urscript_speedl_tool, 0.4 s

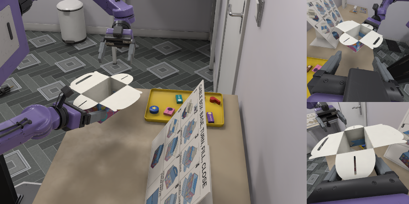R -191 683 892, 58 35 74, 79 0 -62, 77. L -135 627 1110, -11 42 -90, -99 0 12, 94. Base. Camera 837, 0 59 81, 100 0 0

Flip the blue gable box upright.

speedl(in_tool([-0.057, -0.014, 0.022, -0.65, 0.00, 0.24]), a=5) # right
rq_move(51) # right
speedl(in_tool([0.021, -0.016, 0.048, -0.09, -0.55, 0.28]), a=5) # left
rq_move(0) # left
set_base([0.000, 0.000, 0.000])
